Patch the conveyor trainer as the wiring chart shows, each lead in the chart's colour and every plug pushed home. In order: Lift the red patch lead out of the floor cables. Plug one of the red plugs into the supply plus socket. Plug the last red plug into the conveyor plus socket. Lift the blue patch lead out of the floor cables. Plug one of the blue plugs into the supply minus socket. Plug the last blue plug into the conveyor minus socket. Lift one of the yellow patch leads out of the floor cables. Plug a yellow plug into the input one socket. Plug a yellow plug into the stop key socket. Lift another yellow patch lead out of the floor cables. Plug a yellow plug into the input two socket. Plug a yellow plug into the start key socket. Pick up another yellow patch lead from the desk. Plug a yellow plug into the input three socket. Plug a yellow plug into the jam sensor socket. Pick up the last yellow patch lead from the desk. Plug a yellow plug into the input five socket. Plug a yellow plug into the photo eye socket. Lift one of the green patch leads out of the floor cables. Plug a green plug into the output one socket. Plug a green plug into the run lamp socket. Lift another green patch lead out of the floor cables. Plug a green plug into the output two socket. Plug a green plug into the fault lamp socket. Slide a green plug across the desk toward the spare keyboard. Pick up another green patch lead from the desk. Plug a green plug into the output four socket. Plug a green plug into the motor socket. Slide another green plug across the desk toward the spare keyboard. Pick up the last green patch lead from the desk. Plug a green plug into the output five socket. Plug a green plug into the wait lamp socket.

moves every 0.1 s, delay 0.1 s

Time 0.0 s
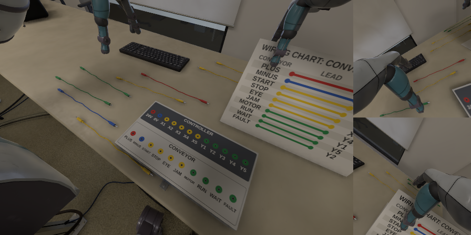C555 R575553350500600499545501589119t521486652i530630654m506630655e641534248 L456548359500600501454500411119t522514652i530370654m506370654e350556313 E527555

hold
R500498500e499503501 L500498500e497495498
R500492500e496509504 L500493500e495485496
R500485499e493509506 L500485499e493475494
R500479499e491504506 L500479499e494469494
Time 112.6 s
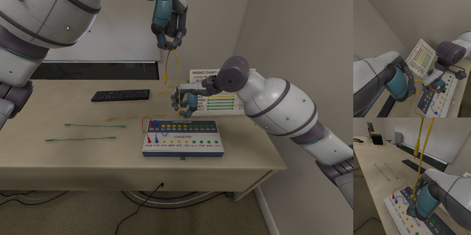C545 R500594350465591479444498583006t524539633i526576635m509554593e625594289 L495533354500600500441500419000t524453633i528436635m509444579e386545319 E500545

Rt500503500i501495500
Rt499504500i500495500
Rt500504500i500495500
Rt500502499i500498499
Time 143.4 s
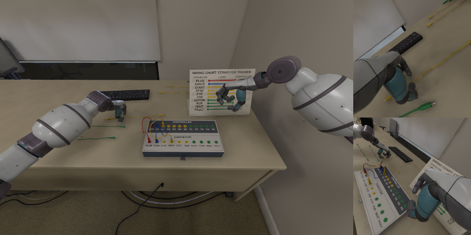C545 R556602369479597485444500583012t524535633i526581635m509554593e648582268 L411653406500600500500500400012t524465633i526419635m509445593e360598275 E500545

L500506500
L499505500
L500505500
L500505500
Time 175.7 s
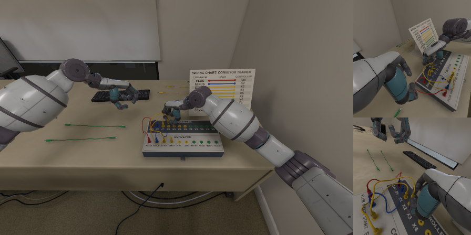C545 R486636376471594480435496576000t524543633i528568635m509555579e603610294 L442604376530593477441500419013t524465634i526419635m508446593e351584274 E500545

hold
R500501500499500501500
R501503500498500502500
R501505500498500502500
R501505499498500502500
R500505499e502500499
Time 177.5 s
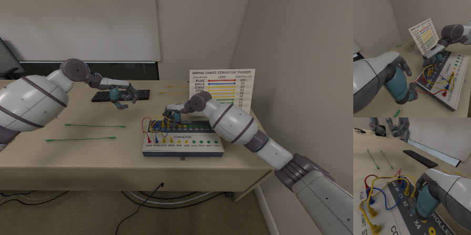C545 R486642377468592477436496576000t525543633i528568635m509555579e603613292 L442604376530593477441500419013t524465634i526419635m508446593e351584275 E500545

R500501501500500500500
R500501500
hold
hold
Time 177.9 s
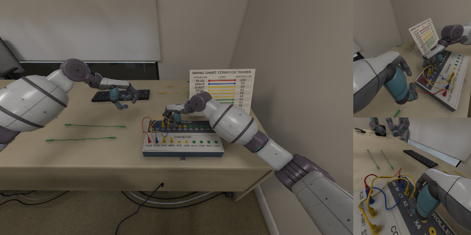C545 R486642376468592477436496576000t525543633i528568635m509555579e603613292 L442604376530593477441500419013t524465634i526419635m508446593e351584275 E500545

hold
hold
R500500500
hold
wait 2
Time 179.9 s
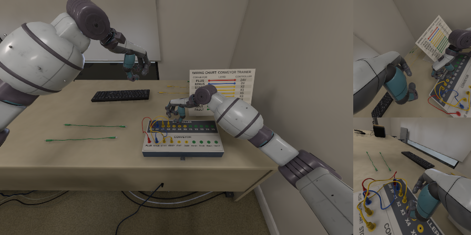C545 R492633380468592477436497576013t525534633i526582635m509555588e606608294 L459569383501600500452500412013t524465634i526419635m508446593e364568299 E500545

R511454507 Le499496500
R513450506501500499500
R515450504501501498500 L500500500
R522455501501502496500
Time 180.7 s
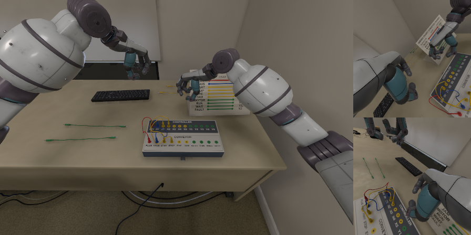C545 R512596383475595483440499580012t525535633i526582635m509555593e619587299 L460569383500600500452500412013t524465634i526419635m508446593e365567299 E500545

R545470496504506492500
R544471496504505492500
R544471497504505491500
R544471497504505491500
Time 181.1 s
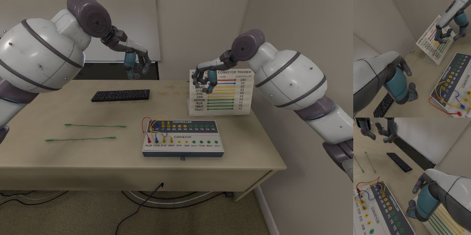C545 R528586382484598490446499584012t525535633i526582635m509555593e628581295 L460569383500600500452500412013t524465634i526419635m508446593e365567299 E500545

R543471496504505491500e523474488
R539474496504505492500
R533478497503504493500
R523486499502502495500
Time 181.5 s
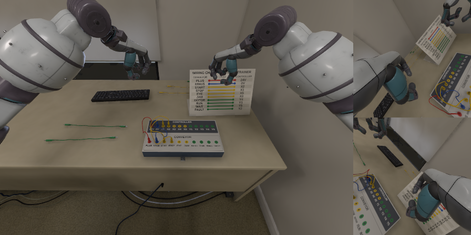C545 R547574381495600497452500588012t525535633i526582635m509555593e637571290 L460569383500600500452500412013t524465634i526419635m508446593e365567299 E500545

R514491500501502497500
R506496500
hold
hold
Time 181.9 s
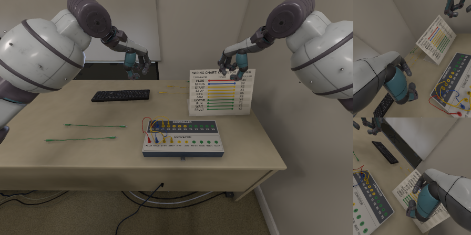C545 R554570381500600499455500589012t525535633i526582635m509555593e640568288 L460569383500600500452500412013t524465634i526419635m508446593e365567299 E500545

hold
B504500500
B515500500
B530499500
B544499500
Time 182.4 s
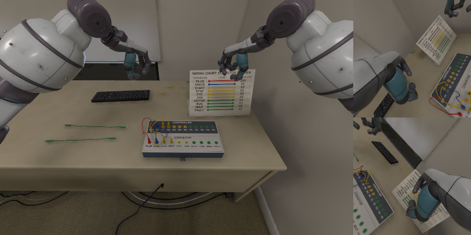C545 R554569381500600500455500589012t525535633i526582635m509555593e640568289 L460568383500600501452500412013t524465634i526419635m508446593e365567301 E500545

B555499500
B560499500
B558499500
B551499500
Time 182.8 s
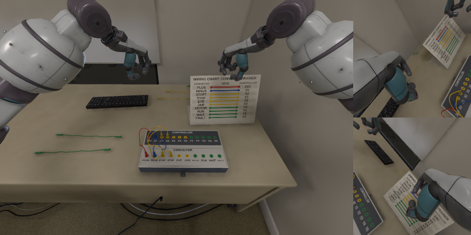C545 R554570381500600499455501589012t525535633i526582635m509555593e640568290 L460569383500600500452500412013t524465634i526419635m508446593e365567302 E500545

B540499500
B526500500
hold
hold
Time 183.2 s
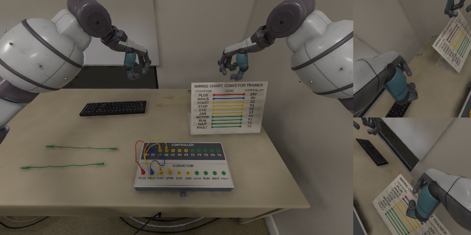C545 R554570380500600499455501589012t525535633i526582635m509555593e639568287 L460569382500600499452499412013t524465634i526419635m508446593e365567298 E500545

hold
hold
hold
hold
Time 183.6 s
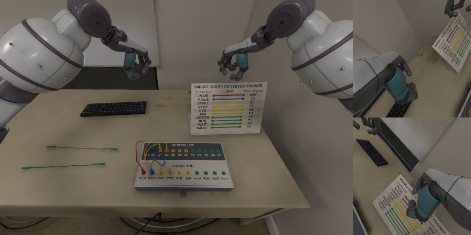C545 R554569381500600500455500589012t525535633i526582635m509555593e640568289 L460568383500600500452500412013t524465634i526419635m508446593e365567301 E500545

hold
hold
hold
hold
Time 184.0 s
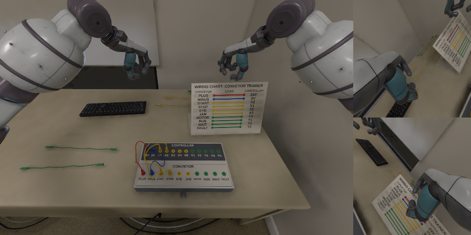C545 R554570381500600499455501589012t525535633i526582635m509555593e640568288 L460569383500600500452500412013t524465634i526419635m508446593e365567299 E500545

L500501501
L502505504500499500500
L504510508500498500500
L508519514500496500500
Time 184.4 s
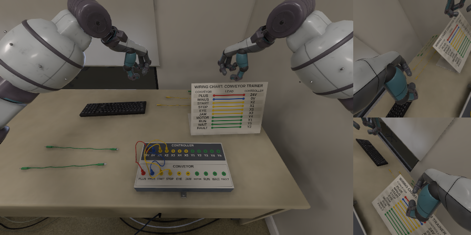C545 R554570381500600499455501589012t525535633i526582635m509555593e640568288 L460570384500600500453500412013t524465634i526419635m508446593e366568300 E500545

L511528521500494500500
L515537528500493500500
L517542532500492500500
L518544533501491501500
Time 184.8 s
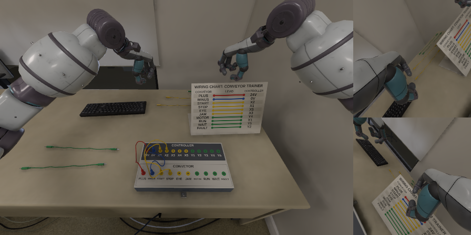C545 R554570381500600499455501589012t525535633i526582635m509555593e640568288 L464580391500600499459500409013t524465634i526419635m508446593e371572303 E500545

L518544533501491501500e524516512
L518544532501491500500e525515511
L517543533501491500500
L517544533502491500500
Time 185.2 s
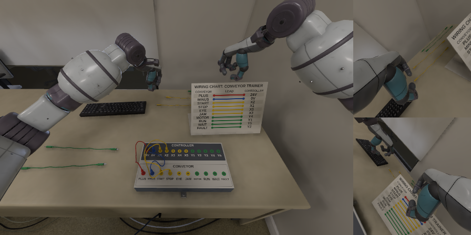C545 R554570381500600499455501589012t525535633i526582635m509555593e640568288 L473600407500600498472499404013t524465634i526419635m508446593e385580309 E500545

L518544533502491500500
L518545532501491500500
L518543533501492501500
L518544533502492501500e536511512
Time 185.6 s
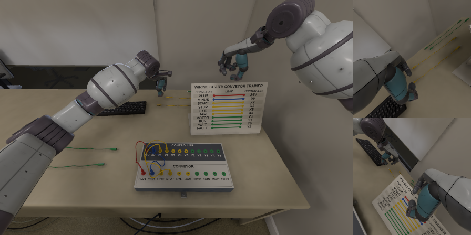C545 R554570381500600499455501589012t525535633i526582635m509555593e640568288 L480618421500600498485498401013t524465634i526419635m508446593e399587314 E500545

L518544532502491501500e537509511
L515544529502491500500e536510509
L514543525502493500500
L509541517502495500500
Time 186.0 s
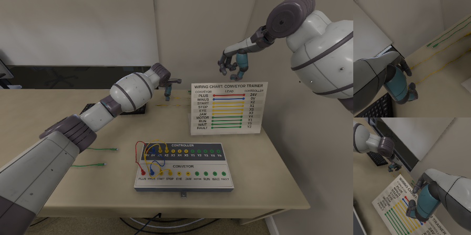C545 R554570381500600499455501589012t525535633i526582635m509555593e640568288 L486634432500600499495499400013t524465634i526419635m508446593e411589318 E500545

L506535510
L502526505501499500500
L501516502
L499507500
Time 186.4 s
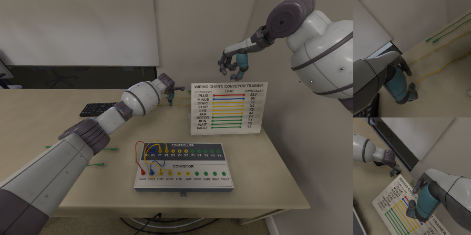C545 R554570381500600499455501589012t525535633i526582635m509555593e640568288 L489648437500600499500499400013t524465634i526419635m508446593e420594318 E500545

hold
hold
L500500500
hold
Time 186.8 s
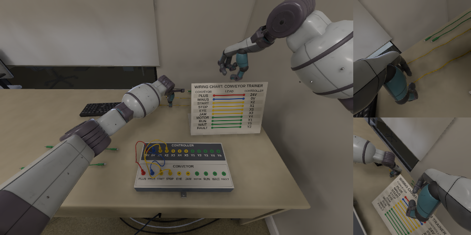C545 R554570381500600499455501589012t525535633i526582635m509555593e640568288 L489650438500600500500500400013t524465634i526419635m508446593e420595318 E500545

hold
L500501500
L500503501
L500505501
L500505501
L500505501
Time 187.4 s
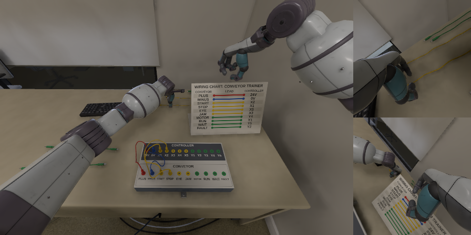C545 R554570381500600499455501589012t525535633i526582635m509555593e640568288 L489651438500600500500500400013t524465634i526419635m508446593e421595318 E500545

L500504501
L500505501
L500505501
L500505501500499501500
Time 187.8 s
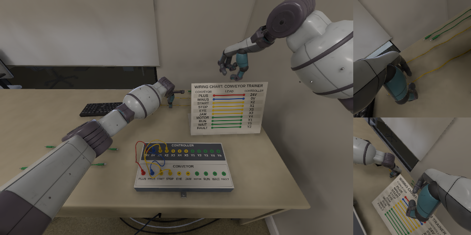C545 R554570381500600499455501589012t525535633i526582635m509555593e640568288 L489653438500600500500500400013t524465634i526419635m508446593e422595317 E500545

L500504502
L500504501
L499505500
L499505500
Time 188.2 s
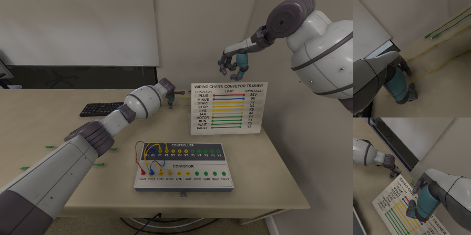C545 R554570381500600499455501589012t525535633i526582635m509555593e640568288 L489655439499600500501500400013t524465634i526419635m508446593e423596317 E500545

L500505500
L501504500
L500505500
L500500500
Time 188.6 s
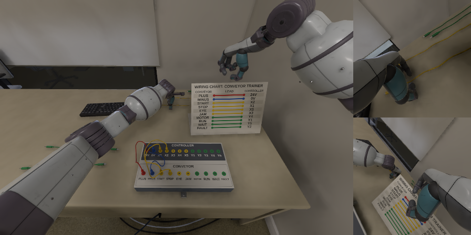C545 R554570381500600499455501589012t525535633i526582635m509555593e640568288 L489656439499600500501500400013t524465634i526419635m508446593e424596317 E500545

hold
Li500500501
hold
hold
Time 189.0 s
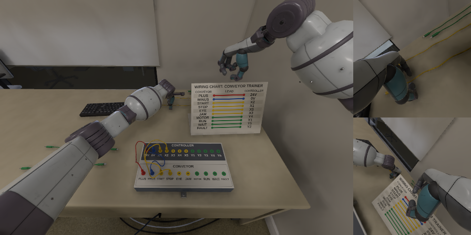C545 R554570381500600499455501589012t525535633i526582635m509555593e640568288 L489656439500600500501500400012t524465634i526419635m508446593e423596317 E500545

hold
Lt500497499i500503500
Lt500495500i500505500
hold
Li500505500
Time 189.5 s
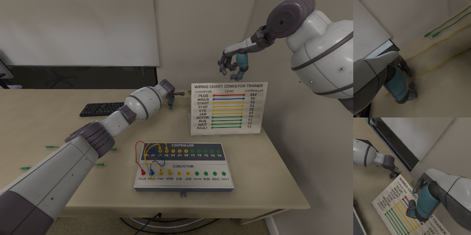C545 R554570381500600499455501589012t525535633i526582635m509555593e640568288 L489656439499600500501500400007t524462633i526423635m508446593e423596317 E500545

Li500505500
Lt500498499i500505500
Lt500497499i500505500
Lt500496500i500505500
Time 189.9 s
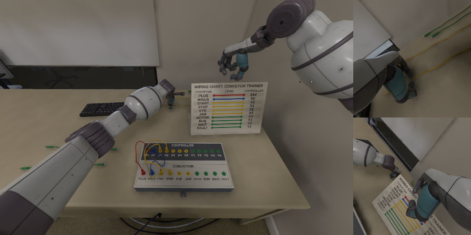C545 R554570381500600499455501589012t525535633i526582635m509555593e640568288 L489656439499600500501500400001t524459633i527429635m508446593e424596317 E500545

Lt500496500i500505500
Lt500496500i500505500
Lt500496500i500503500
Lt500496500
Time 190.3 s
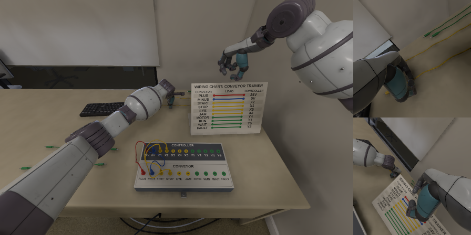C545 R554570381500600499455501589012t525535633i526582635m509555593e640568288 L489656439499600500501500400000t524454633i528434635m508446593e424596317 E500545

L500501500t500496500
Lt500496500
Lt500499499i500502499m500500499
Lt501497498i501504498m501501496
